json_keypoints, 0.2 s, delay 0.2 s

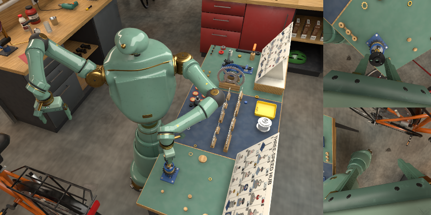R 306 -420 1269, 0 0 -100, 0 -100 0, 110. L 465 81 1029, -1 1 -100, 99 12 -1, 43. Base. Camera 1147 38 2143, -68 4 -73, 13 99 -8
{"right": {"points": [305.8, -420.0, 1388.8, 305.9, -355.0, 1268.8, 306.3, -485.0, 1268.8]}, "left": {"points": [465.7, 79.9, 1148.5, 496.1, 84.5, 1028.3, 433.6, 77.2, 1028.7]}, "base": [0.0, 0.0, 0.000]}

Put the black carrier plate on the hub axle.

{"right": {"points": [305.3, -419.5, 1389.1, 305.5, -354.5, 1269.1, 305.8, -484.5, 1269.1]}, "left": {"points": [465.3, 80.9, 1145.0, 492.4, 84.1, 1025.0, 437.8, 77.5, 1025.1]}, "base": [0.1, 0.2, 0.000]}
